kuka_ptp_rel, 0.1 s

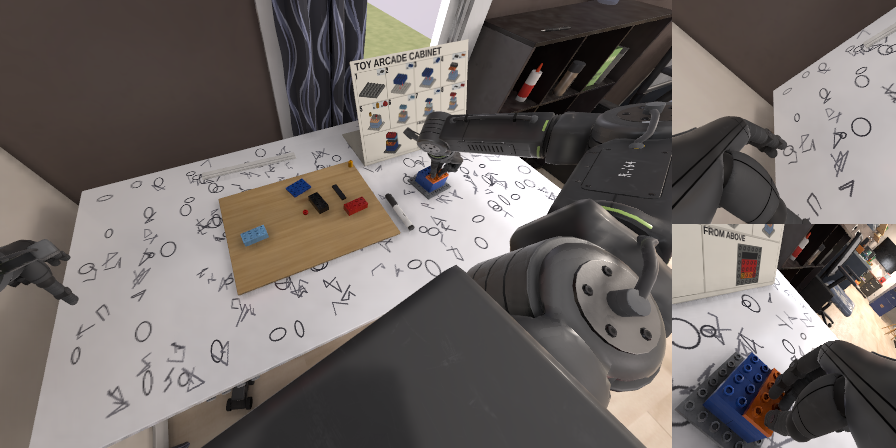R joints 105 85 -129 99 51 -78 114, 402 -578 780, 0 0 -100, 2 -100 0, 8, tips 12 30 105, 20 51 106, 5 49 106, -8 34 56, -18 33 50. L joints 113 63 -117 126 57 -70 81, 490 241 903, 0 0 -100, -99 -17 0, 81, tips 12 8 104, 20 -86 105, 5 -87 105, -9 -34 55, -18 -33 50. Torso joints 622. Base. Head -33 55. Camera 113 -41 1282, 48 -32 -82, -55 -84 0

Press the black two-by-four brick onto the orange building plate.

R: PTP_REL {A1 0.43, A2 0.24, A3 0.39, A4 0.37, A5 0.08, A6 -0.74, A7 -0.40}
R: GRIP(19.9)
R: SET_thumb({thumb_x -0.1, thumb_y -5.5, thumb_z 0.7})
R: SET_index({index_x 0.3, index_y 5.4, index_z 1.3})
R: SET_middle({middle_x -0.1, middle_y 5.6, middle_z 0.6})
